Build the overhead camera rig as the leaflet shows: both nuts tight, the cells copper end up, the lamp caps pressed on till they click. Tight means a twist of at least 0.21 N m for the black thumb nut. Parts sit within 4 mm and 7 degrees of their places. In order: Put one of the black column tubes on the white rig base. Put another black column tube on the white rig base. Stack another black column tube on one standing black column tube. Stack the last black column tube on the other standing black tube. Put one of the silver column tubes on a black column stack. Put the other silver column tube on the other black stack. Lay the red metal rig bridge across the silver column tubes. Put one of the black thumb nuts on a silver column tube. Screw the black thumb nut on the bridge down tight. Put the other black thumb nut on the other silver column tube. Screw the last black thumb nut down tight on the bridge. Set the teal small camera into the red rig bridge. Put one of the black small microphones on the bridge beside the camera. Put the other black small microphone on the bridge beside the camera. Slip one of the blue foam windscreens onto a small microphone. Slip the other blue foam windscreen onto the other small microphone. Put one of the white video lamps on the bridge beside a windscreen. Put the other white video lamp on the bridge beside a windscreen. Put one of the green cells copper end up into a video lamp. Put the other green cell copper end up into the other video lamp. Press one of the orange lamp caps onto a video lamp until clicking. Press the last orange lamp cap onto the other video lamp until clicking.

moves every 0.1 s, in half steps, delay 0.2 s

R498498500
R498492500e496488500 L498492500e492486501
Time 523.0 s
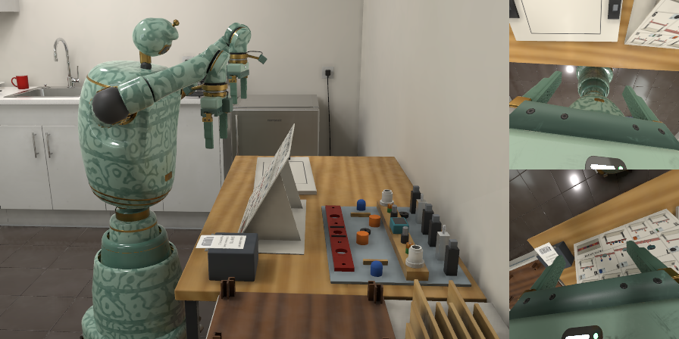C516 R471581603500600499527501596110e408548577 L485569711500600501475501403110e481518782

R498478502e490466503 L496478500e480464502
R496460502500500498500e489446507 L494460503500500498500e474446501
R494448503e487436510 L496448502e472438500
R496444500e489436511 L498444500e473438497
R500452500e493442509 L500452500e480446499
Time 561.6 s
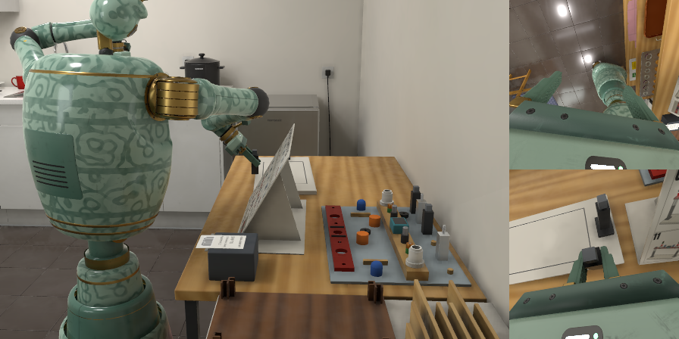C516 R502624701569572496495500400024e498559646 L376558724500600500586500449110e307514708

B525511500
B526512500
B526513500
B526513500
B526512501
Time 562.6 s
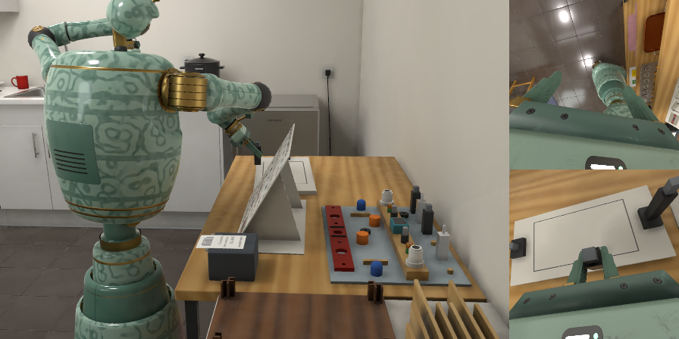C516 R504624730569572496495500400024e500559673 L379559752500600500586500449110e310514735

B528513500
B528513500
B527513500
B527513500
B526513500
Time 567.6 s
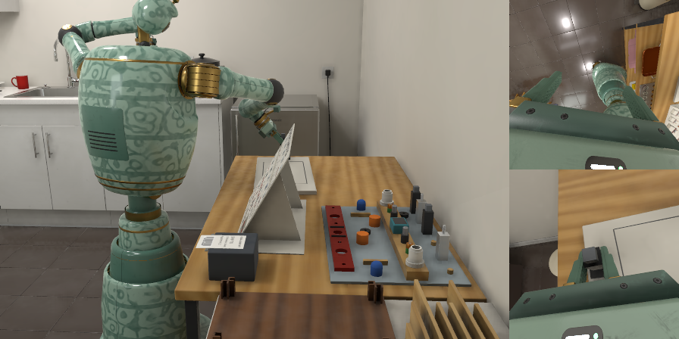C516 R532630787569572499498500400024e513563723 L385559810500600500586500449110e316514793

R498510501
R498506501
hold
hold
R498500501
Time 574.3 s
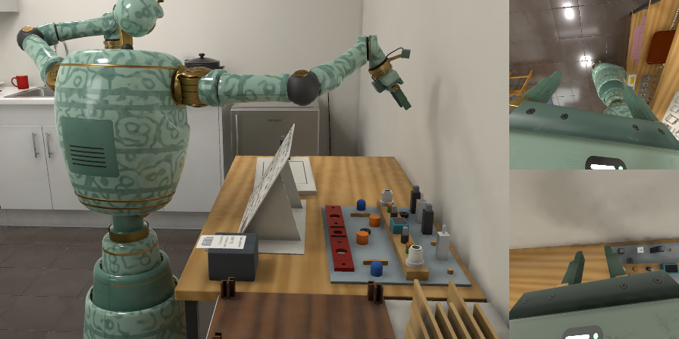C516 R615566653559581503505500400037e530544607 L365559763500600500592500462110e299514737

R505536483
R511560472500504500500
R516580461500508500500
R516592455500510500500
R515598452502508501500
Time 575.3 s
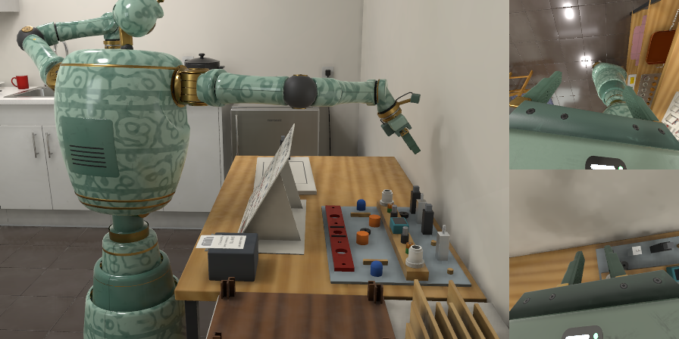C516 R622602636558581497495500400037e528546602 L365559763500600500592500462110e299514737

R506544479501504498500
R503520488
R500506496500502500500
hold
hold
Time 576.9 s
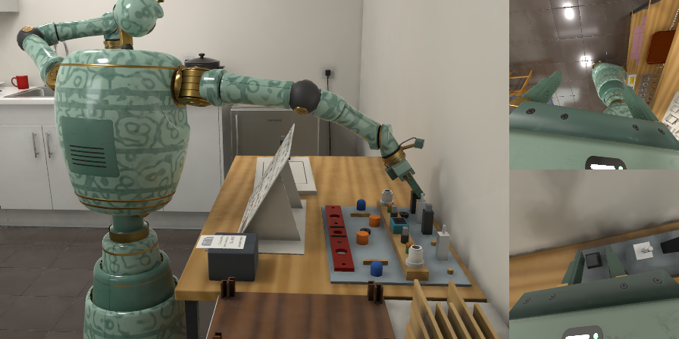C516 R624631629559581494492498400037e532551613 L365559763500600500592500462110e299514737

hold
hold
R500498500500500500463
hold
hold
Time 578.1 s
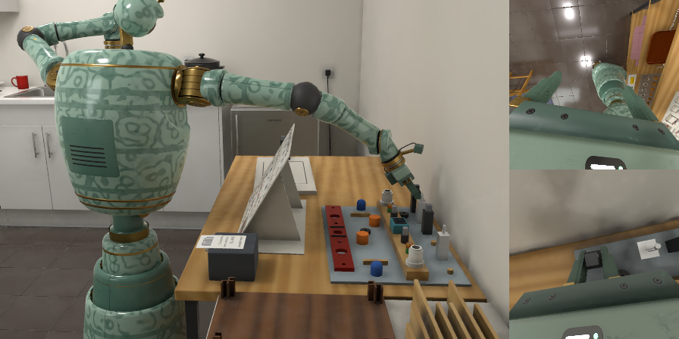C516 R623632630559581493492498400024e532552614 L365559763500600500592500462110e299514737

R455454564
R443464582502498501500
R437470591
R437472591499498502500
R435474590
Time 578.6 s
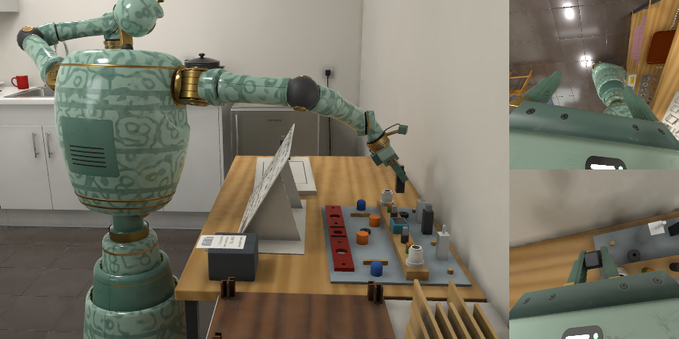C516 R613621644559581494492499400024e530547606 L365559763500600500592500462110e299514737

R433476591
R429480590500498500500
R427480589
R427482589
R427484589501498503500
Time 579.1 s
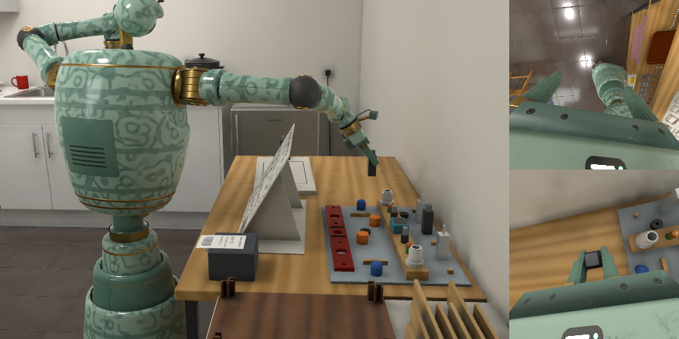C516 R596614668559580495493499400024e531547610 L365559763500600500592500462110e299514737

R427484589
R426484586499498502500e513504564
R426484586
R428482587
R428484585500498500500
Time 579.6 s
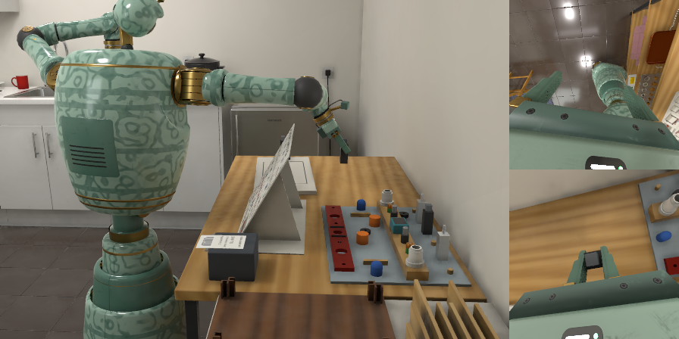C516 R577610692559581496495499400024e534549622 L365559763500600500592500462110e299514737

R429482583
R428482585500498500500
R428482587e490494589
R428484587500498500500e484490593
R427482585
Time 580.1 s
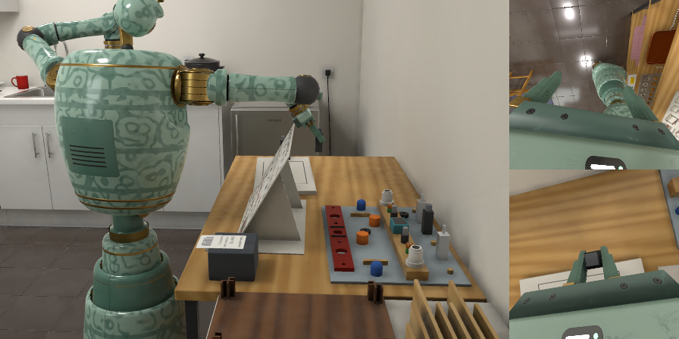C516 R556605718558581497496499400024e534550649 L365559763500600500592500462110e299514737

R424486579500498500500
R421488576
R417492570
R413496564503498499500
R412502557
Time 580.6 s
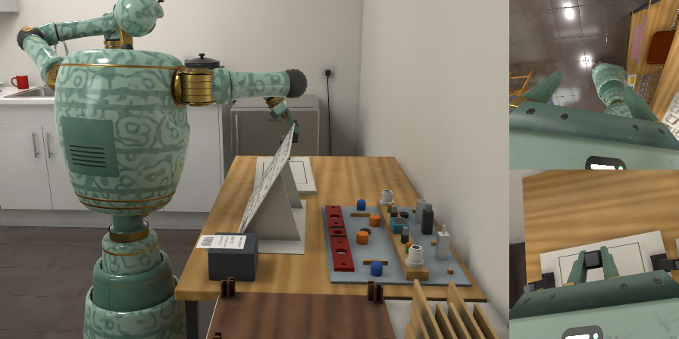C516 R537602737559581498497499400024e528548668 L365559763500600500592500462110e299514737

R416504548500498500500
R434504536
R454504522
R477502510
hold
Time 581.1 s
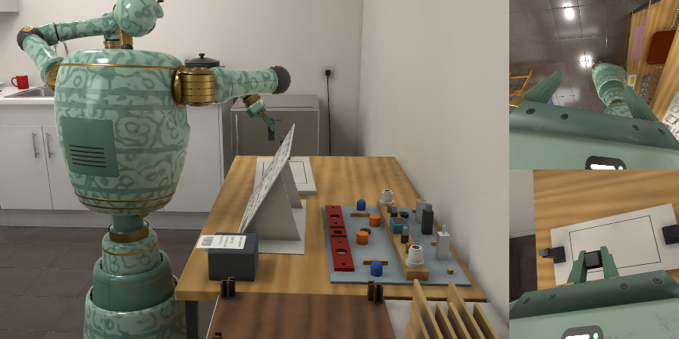C516 R517603751559581499498500400024e517548686 L365559763500600500592500462110e299514737

hold
hold
hold
B502501500
B505502500
B509503500
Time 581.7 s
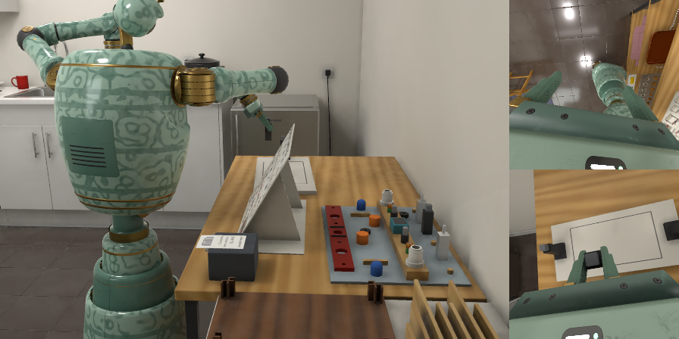C516 R515604751559581499498500400024e515548689 L365559763500600500592500462110e299514737

B513504500
B516505500
B519507500
B522508500
B524508501
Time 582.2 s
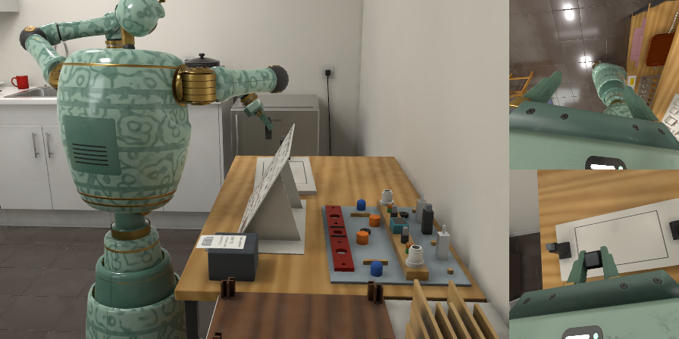C516 R516604757559581499498500400024e515548694 L365559769500600500592500462110e299514743

B525508501
B525508500
B525509500
B524509500
R498498499 B522508500
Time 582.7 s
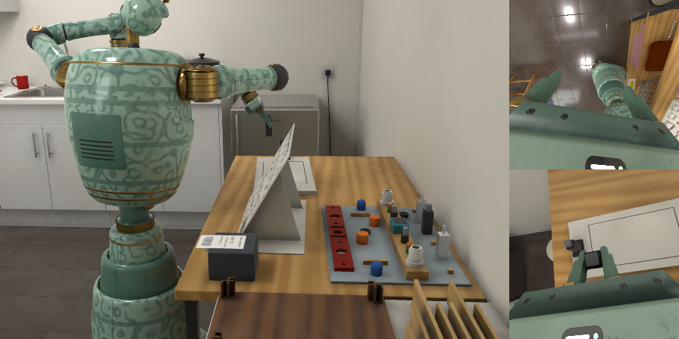C516 R516604771559581499498500400024e516548707 L366559782500600500593500462110e300514756

B521507500
B518506500
B515505500
B512504501
B508503501
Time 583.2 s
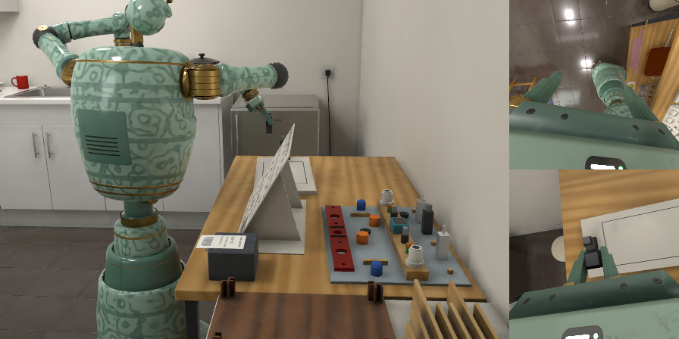C516 R517604784559581499498500400024e517548721 L367559796500600500593500462110e301514769

hold
hold
hold
hold
hold
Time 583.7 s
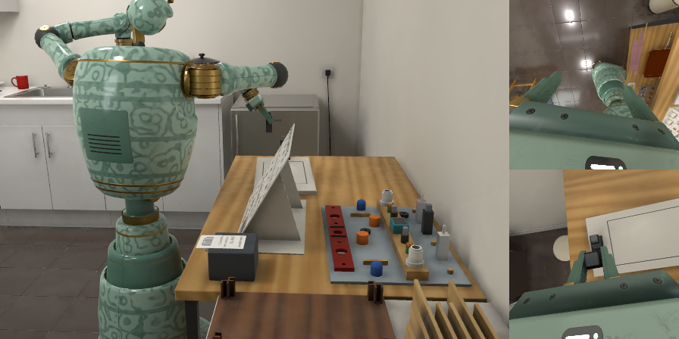C516 R517604787559581499499500400024e517548724 L367559798500600500593500462110e301514771

R511500500
R526500500
R541502500
R548504500
R549504501501498498500
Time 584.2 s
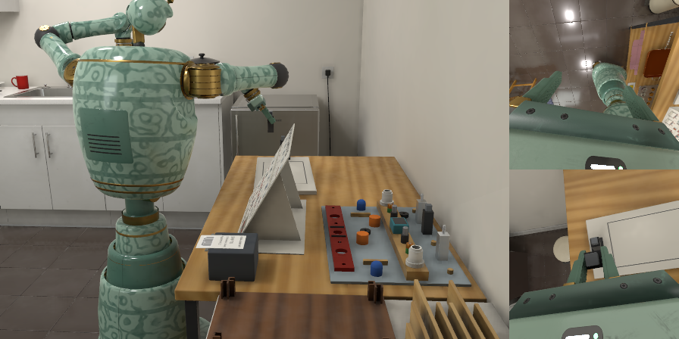C516 R520604787559581499498500400024e518548723 L367559798500600500593500462110e301514771

R543506500
R529510499
R513512499
R504508500
hold
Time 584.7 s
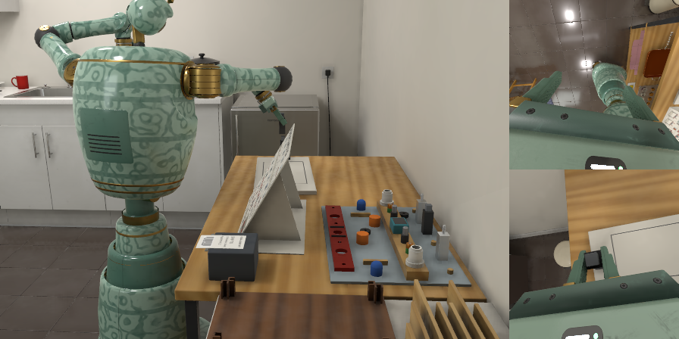C516 R531606787559581499499500400024e520551719 L367559798500600500593500462110e301514771

hold
hold
R498502499500498500500
R498506499498494499500
R500508500498494499500
R500510500
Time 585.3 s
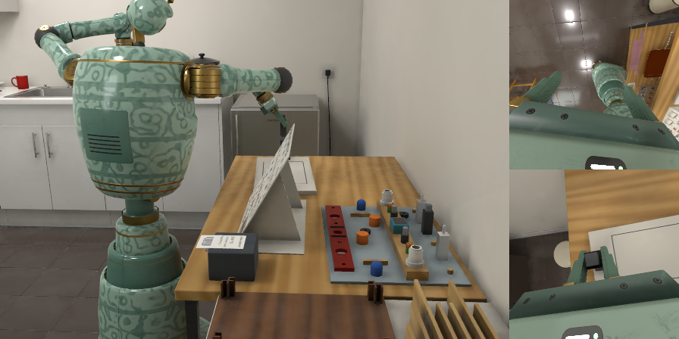C516 R531608787559580500500500400024e521552719 L367559798500600500593500462110e301514771

R498510499
R498512499
R500510500
R500510500
R499510497
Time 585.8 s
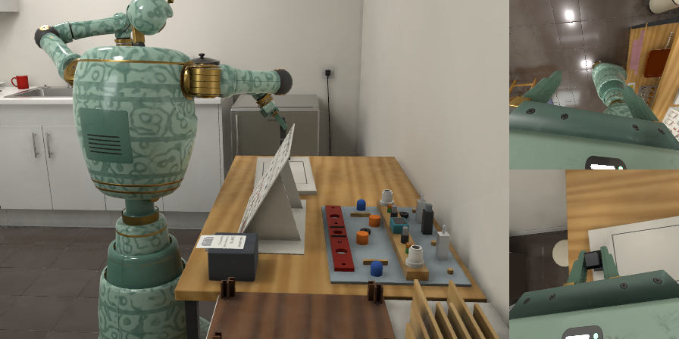C516 R531611787560580501502499400024e520554719 L367559798500600500593500462110e301514771

R499510497
R500508500
hold
hold
hold
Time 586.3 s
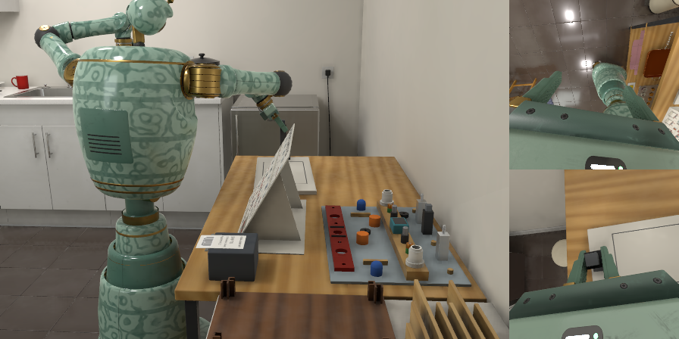C516 R531613787560580501502499400024e520555719 L367559798500600500593500462110e301514771

R500500500
R500500500502500501515
R500500500502500501510
hold
hold
R501494498
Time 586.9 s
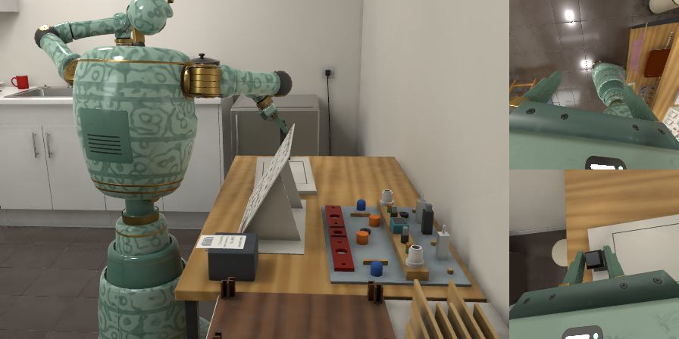C516 R531613787559580501502499400034e520555719 L367559798500600500593500462110e301514771

R501480498
R501460498
R499438497
R502420496
R511424485
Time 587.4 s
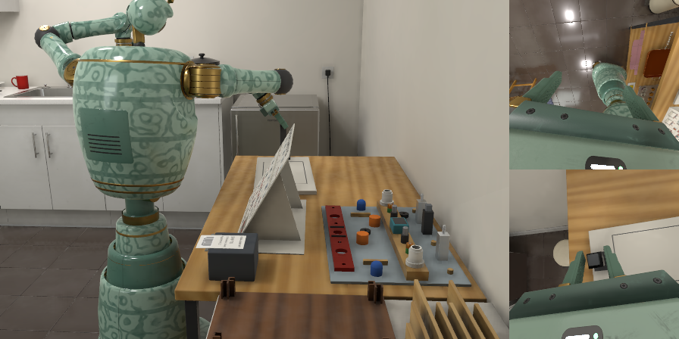C516 R532605787559580501503500400034e521551718 L367559798500600500593500462110e301514771

R521438470
R541466443
R557488420498502499500
R566500408
R569500407501504498500
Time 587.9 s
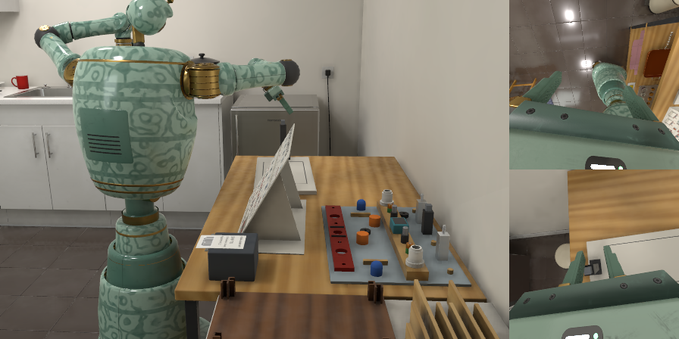C516 R538592778559580501502500400034e526544711 L367559798500600500593500462110e301514771

R569500407
R566500408
R566502408498504499500
R566500408
R566500408
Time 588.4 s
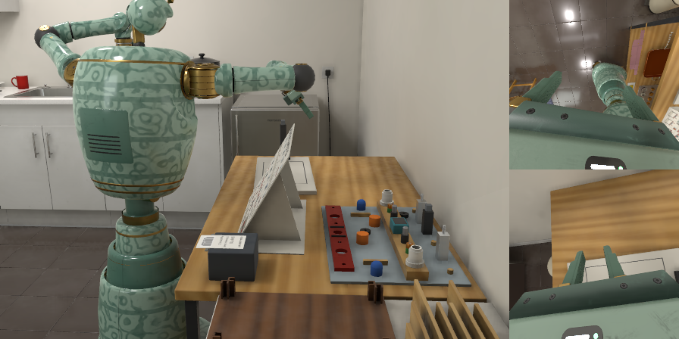C516 R558592751561580500500500400034e537546680 L367559798500600500593500462110e301514771

R566500408501502498500
R566500408501504498500
R566500408501504498503
R566500408
R566498408501502498500
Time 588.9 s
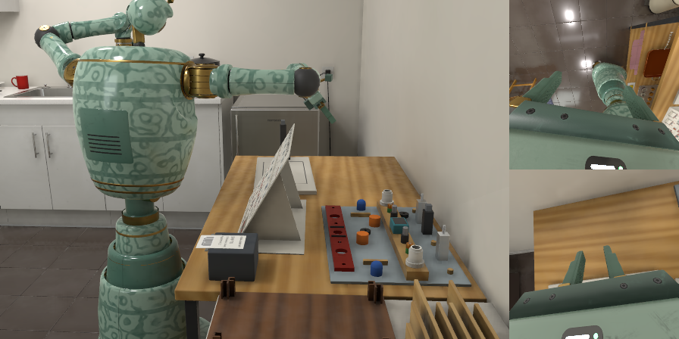C516 R574592729561579498498500400035e537546660 L367559798500600500593500462110e301514771

R566498408
R565500410501502498500
R565500410501502498500e478500443
R568498409501504498500e477504450
R568498409
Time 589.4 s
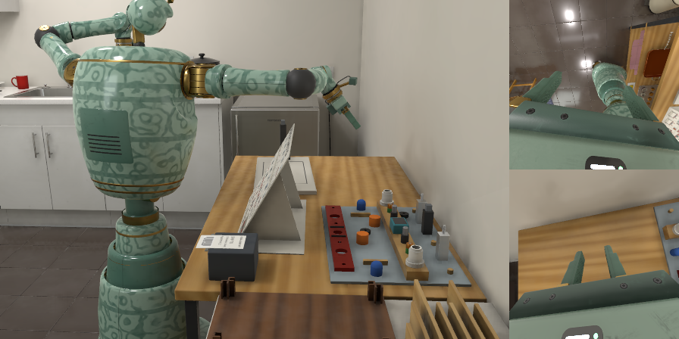C516 R591592704562578497496500400037e531545640 L367559798500600500593500462110e301514771

R565498410501502498500
R566500408501502498500
R565500410501502498500
R564498414501502498500e491504485
R559498420502502496500e497510492
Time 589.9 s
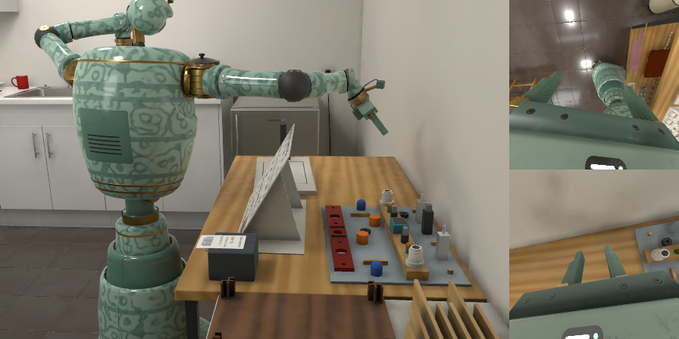C516 R609592679563578496494500400037e526545629 L367559798500600500593500462110e301514771

R546498437
R530498458501502498500
R515498480
hold
hold
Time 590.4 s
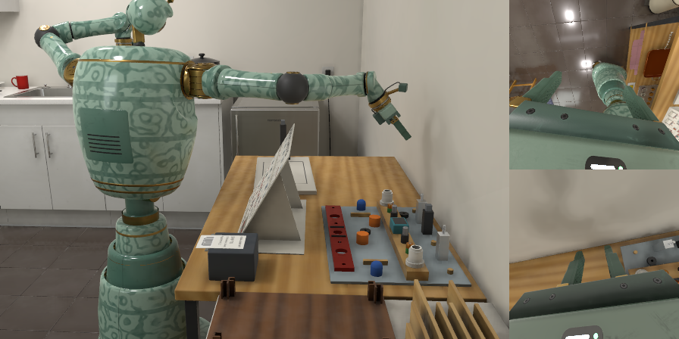C516 R621592662563577496492501400037e525546627 L367559798500600500593500462110e301514771

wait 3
R499500502
hold
R499500502
hold
hold
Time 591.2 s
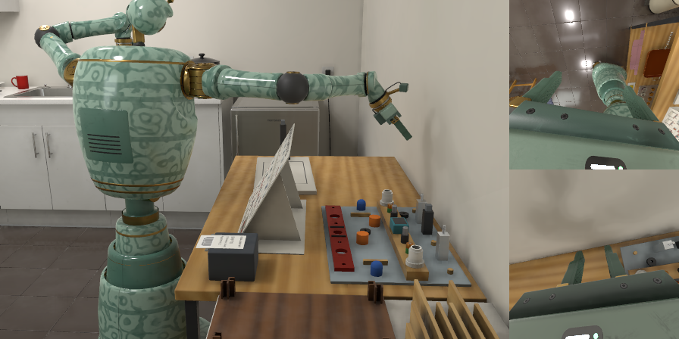C516 R621592663564577496492501400037e525546628 L367559798500600500593500462110e301514771

R500498500
B498499500
B492497500
B483495500
B473492499
B464489499
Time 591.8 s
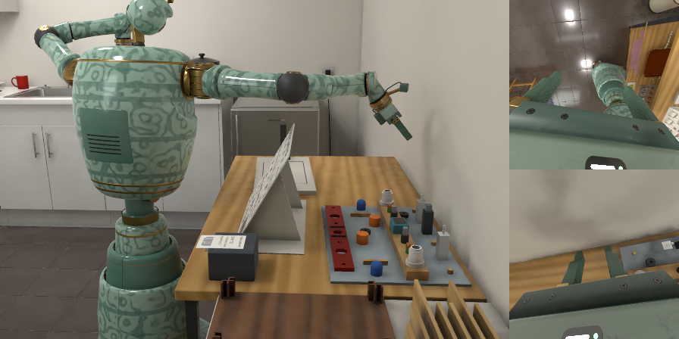C516 R621592661563577495492501400037e525546626 L367559796500600500593500462110e301514770

B457487499
B452485499
B448484499
B445483499
B444482499
